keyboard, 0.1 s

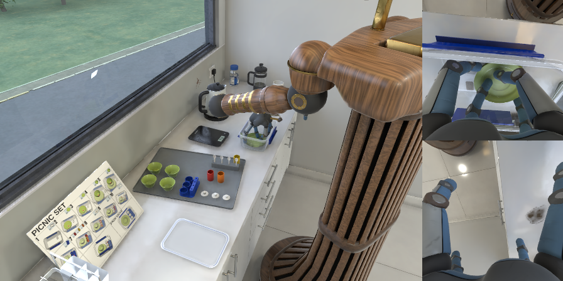R 542 982 1734, -1 100 -2, -18 2 98, 195, tips 0 -110 179, 146 0 158, 0 110 179, -146 0 157. L 273 1059 1538, 0 100 1, 43 1 -90, 10, tips 0 16 179, 45 -1 180, 0 -13 179, -96 -1 178. Base. Camera 1102, -1 57 82, 100 2 0

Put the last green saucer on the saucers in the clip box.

L> z9 thumb 0 1 0 middle 0 -2 1
